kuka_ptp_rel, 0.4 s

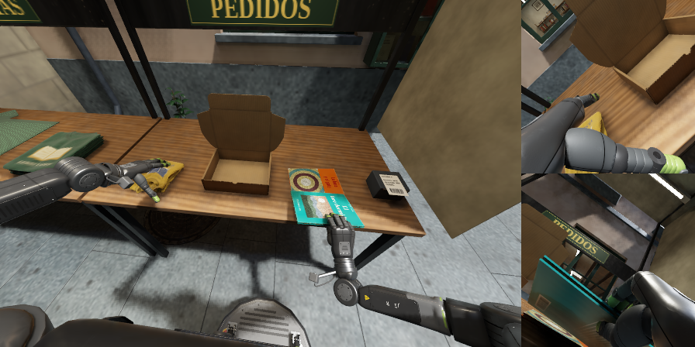R joints 30 48 -94 96 -87 -83 134, 426 -200 886, 94 10 -31, 31 4 95, 3, tips 16 36 124, 20 54 125, 5 54 126, -12 53 121, -27 51 109. L joints 64 89 -81 106 74 -29 14, 441 447 977, 14 -2 -99, -98 17 -14, 96, tips 80 10 105, 25 -136 106, 4 -143 111, -22 -144 99, -36 -119 90. Torso joints 370. Base. Camera 72 10 1463, 69 8 -72, 11 -99 0

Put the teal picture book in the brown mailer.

R: PTP_REL {A1 3.64, A2 5.69, A3 3.72, A4 14.15, A5 12.54, A6 7.71, A7 -11.64}
R: GRIP(0.0)
R: SET_middle({middle_x -0.2, middle_y 1.3, middle_z 0.3})
R: SET_ring({ring_x -0.6, ring_y 2.0, ring_z 0.2})
R: SET_little({little_x 1.4, little_y -0.6, little_z -0.4})
L: GRIP(95.5)
